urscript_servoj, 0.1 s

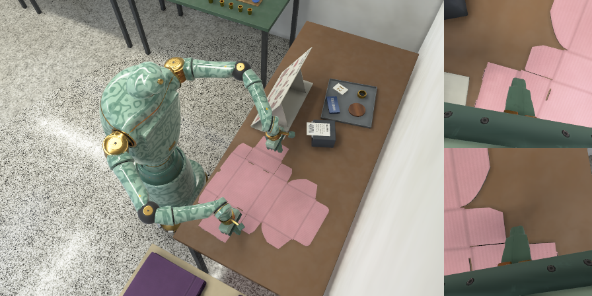R joints 83 35 -82 75 86 -81 66, 658 -239 43, 34 0 -94, 0 -100 0, 0. L joints 107 27 -111 71 109 -78 69, 660 201 100, 26 6 -96, 0 -100 -6, 0. Torso joints 258. Base. Camera 984 -718 1715, -31 42 -85, 87 48 -7
servoj([1.4470, 0.6188, -1.4260, 1.3171, 1.4978, -1.4213, 1.1539]) # right
rq_move(255) # right
servoj([1.8618, 0.4631, -1.9344, 1.2455, 1.9064, -1.3581, 1.1969]) # left
rq_move(255) # left
set_torso([0.258])
set_base([0.000, 0.000, 0.0000])

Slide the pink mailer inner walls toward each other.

servoj([1.4468, 0.6197, -1.4259, 1.3183, 1.4969, -1.4202, 1.1543]) # right
servoj([1.7512, 0.4003, -1.9111, 1.0567, 1.8049, -1.2423, 1.0739]) # left
set_base([0.000, 0.000, -0.0001])
